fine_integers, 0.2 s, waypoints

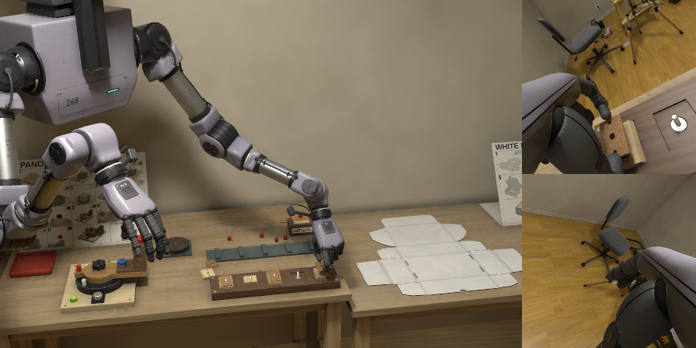R 488 -203 1243, 0 0 -100, 100 0 0, 96, tips 15 -12 123, 26 105 124, 5 106 125, -16 106 122, -40 102 103. L 486 431 890, 0 0 -100, -86 52 0, 26, tips 15 -18 109, 23 -74 110, 5 -45 64, -12 -42 57, -28 -39 52. Base. Camera 1451 -933 1879, -61 69 -38, 76 65 -2
48802,-20311,124255,22212,22204,27,9600,1502,-1196,12309,2592,10541,12444,500,10618,12530,-1610,10617,12174,-3972,10201,10319,48578,43135,88963,15429,-27329,6,2609,1509,-1847,10860,2342,-7447,10980,500,-4464,6395,-1165,-4186,5715,-2754,-3927,5191,0,0,0

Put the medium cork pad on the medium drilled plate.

48797,-20320,124256,22212,22205,26,9600,1500,-1193,12310,2592,10539,12445,500,10616,12531,-1610,10615,12175,-3972,10200,10320,48484,43129,88954,15448,-27385,-32,1088,1635,-2398,10754,2343,-6953,10848,500,-4472,6397,-1143,-4107,5788,-2713,-3854,5251,-4,-6,-1
